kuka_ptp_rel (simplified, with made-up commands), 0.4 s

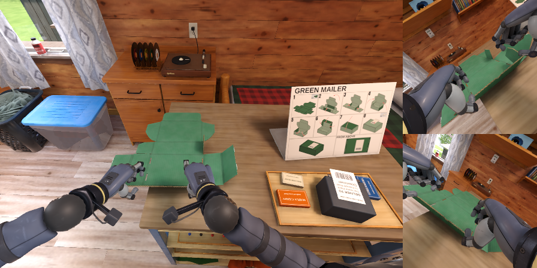R joints 3 18 -46 133 -23 -75 51, 427 -38 107, 37 18 -91, 93 1 38, 20, tips 17 22 107, 17 71 107, 6 43 75, -9 40 66, -22 39 60. L joints 37 60 -69 126 14 -34 60, 461 113 96, 24 -32 -92, -81 45 -37, 20, tips 16 -22 106, 17 -72 108, 6 -43 74, -10 -40 66, -21 -39 60. Torso joints 758. Base. Head -13 46. Camera 129 -17 631, 68 -15 -72, -22 -98 0

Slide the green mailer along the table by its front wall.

R: PTP_REL {A1 -1.98, A2 -1.57, A3 -1.26, A4 -2.36, A5 -5.09, A6 1.50, A7 2.79}
L: PTP_REL {A1 -5.44, A2 -0.07, A3 3.03, A4 2.29, A5 -7.23, A6 -3.51, A7 6.05}
L: GRIP(20.8)
